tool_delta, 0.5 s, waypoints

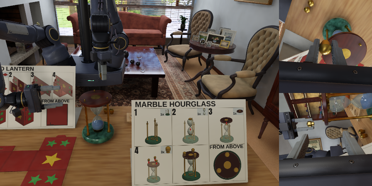R -330 421 752, 96 0 28, -1 100 0, 70. L -152 355 833, 0 100 0, 49 0 -87, 24. Base. Camera 615, 2 46 89, 100 -3 0

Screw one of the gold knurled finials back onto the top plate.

R500500500 L432549499500500435476 B500500500
